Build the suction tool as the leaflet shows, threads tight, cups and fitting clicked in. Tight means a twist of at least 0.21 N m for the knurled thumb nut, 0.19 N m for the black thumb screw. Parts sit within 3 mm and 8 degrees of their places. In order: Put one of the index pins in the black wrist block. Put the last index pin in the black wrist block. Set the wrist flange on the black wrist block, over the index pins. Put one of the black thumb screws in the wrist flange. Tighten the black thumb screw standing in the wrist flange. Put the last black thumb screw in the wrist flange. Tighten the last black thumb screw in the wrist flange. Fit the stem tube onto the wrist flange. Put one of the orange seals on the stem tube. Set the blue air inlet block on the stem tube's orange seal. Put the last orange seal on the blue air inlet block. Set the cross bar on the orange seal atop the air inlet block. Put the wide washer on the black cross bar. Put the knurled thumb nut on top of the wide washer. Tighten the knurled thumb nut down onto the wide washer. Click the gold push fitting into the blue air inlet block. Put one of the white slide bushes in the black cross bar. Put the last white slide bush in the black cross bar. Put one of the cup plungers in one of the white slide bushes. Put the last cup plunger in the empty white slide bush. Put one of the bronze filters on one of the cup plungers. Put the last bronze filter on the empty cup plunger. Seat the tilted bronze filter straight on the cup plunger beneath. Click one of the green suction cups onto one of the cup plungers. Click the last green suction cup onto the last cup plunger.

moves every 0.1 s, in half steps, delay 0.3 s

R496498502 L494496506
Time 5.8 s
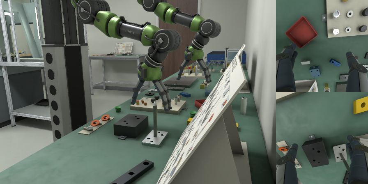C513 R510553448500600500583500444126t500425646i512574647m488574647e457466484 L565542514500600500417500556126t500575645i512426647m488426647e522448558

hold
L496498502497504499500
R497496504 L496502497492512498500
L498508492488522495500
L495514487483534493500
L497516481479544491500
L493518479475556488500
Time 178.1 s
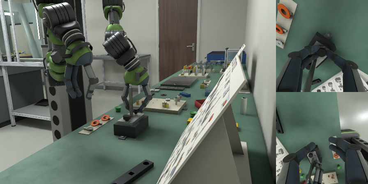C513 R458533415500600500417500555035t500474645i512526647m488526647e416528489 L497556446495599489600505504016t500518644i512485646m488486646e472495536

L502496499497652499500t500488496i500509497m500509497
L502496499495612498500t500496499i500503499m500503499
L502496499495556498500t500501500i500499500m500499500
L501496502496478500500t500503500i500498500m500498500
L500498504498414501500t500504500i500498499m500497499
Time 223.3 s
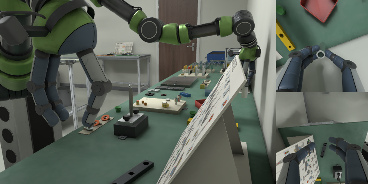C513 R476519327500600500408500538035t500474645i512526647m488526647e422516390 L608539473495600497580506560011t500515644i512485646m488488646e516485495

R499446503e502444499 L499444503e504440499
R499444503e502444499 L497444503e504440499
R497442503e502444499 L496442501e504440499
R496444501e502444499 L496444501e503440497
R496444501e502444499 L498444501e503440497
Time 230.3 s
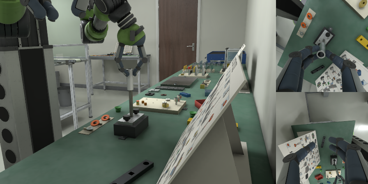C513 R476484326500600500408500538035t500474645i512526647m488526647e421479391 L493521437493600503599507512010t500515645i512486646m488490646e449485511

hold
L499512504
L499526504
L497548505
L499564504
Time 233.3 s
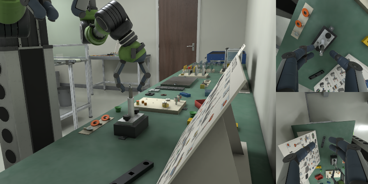C513 R476484326500600500408500538035t500474645i512526647m488526647e421479391 L494532437493600503599507512040t500529645i512472646m488472646e448486513

hold
hold
hold
Rt500497501i500502501m500502501
Rt500486504i500514503m500514503
Rt500470504i500530503m500530503
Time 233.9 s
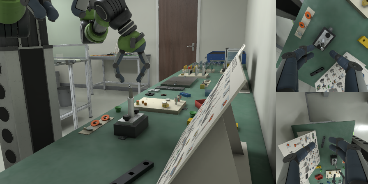C513 R476484326500600500408500538035t500474645i512526647m488526647e421479391 L494526437493600503599507512040t500529645i512472646m488472646e449486512

Rt500461500i500541499m500537500
Rt500465497m500534497
Rt500478496i500522496m500522496
hold
Ri500505499
hold
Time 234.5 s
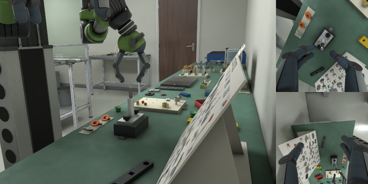C513 R476484326500600500408500538111t500435648i512564649m488563649e421479391 L494526437493600503599507512040t500529645i512472646m488472646e449486512

R497504516498494501500 L506498513500496500500
R496518539497484505500 L519494534499492498500
R493536571496470508500 L536492560499484496500
R495550602493456511500 L554490586499474496500
R493562624492442513500 L569488604498466494500
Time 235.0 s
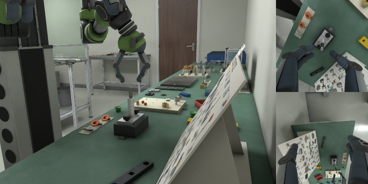C513 R476485327500600500407500537126t500425646i512574647m488574647e421479391 L494526437493600503599507513040t500529645i512472646m488472646e449486512

R491568637490430514500 L580486613498458494500
R490572640490420514500t500508500i500491500m500492500 L586484620499454492500
R488576640490414514500t500512500i500488500m500488500 L592484624499452492500
R489574638489410512500i500489500m500489500 L587484623499456492500
R490572633490408509500t500510499i500489499m500490499 L579484616500462494500
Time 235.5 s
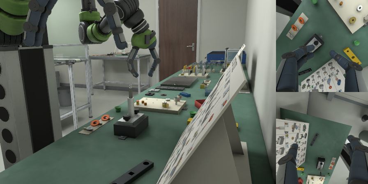C513 R475496348493599493400493504126t500425646i512574647m488573647e414484405 L506524455495600501595504532040t500529645i512472646m488472646e447486519

R488568628492406507500t500510500i500489500m500489500 L563486600503470495500
R487568624493406504500t500510500i500489500m500489500 L551490580503476495500
R487568619494406502500t500511500i500488500m500488500 L535492556
R489568617496406499500t500510499i500488496m500489496 L521496533501492497500
R491568616497404497500t500510495i500488491m500489492
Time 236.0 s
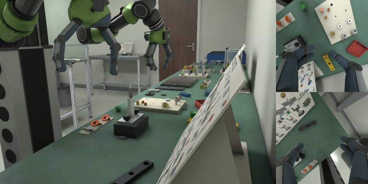C513 R473510373494598480417484446094t500443646i512554647m488555647e400486422 L522521477499600499583501556040t500529645i512472646m488472646e445486522

R488568615498404494500t500511490i500487484m500487485
R486570616502406493500t500513485i500489488m500488488
R485574618504406492500t500512488i500489493m500489492
R484576621508406491500t500511493i500496498m500497497
R484576621510406491500t500504497i500496499m500497499
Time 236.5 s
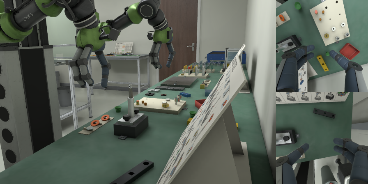C513 R472524396509597477467481408057t500460639i512534635m488535636e386485428 L526521482500600500580500560040t500529645i512472646m488472646e445486522

R482574621512406490500t500504499m500497499
R482572623513406489500t500503499i500497499
R484572629515408489500t500502500i500499500m500498500
R487574636519412488500t500504498i500497499m500497499
R490576640520418490500t500500501i500500501m500499500
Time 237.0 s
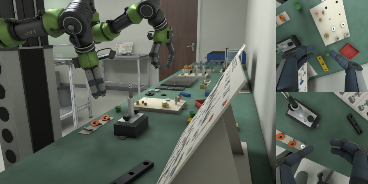C513 R470539420525596492528485405038t500472629i512526631m488527631e377483427 L526521482500600500580500560040t500529645i512472646m488472646e445486522

R489576638522424491500
R490576629520432491500t500499501m500501501
R491576618519440494500
R495570596515454495500
R497564570511470496500
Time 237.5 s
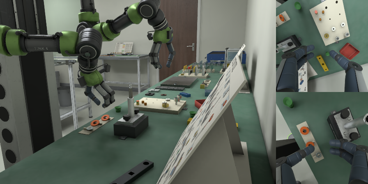C513 R468554447529594520575491434034t500473630i512525631m488525630e379484420 L526521482500600500580500560040t500529645i512472646m488472646e445486522

R497548545508484498500
R497530524504492499500 L496498501
hold
hold
hold
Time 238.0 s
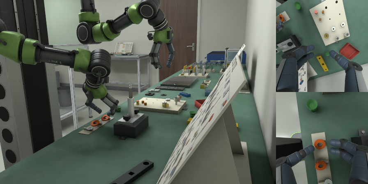C513 R467566463524591534589493454035t500474629i512525631m488525631e389485418 L526521482500600500580500560040t500529645i512472646m488472646e445486522

hold
hold
hold
L497498499
R497500499
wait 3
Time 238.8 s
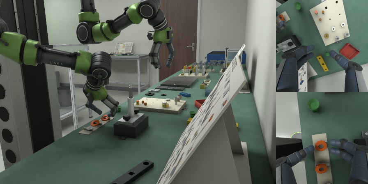C513 R467567464524591535589493456035t500474629i512525631m488525631e390486418 L526521482500600500580500560040t500529645i512472646m488472646e445486522

hold
R498508501504500499500 L498500501
R496518501506500500500
R494524502
R493524504
R495516504
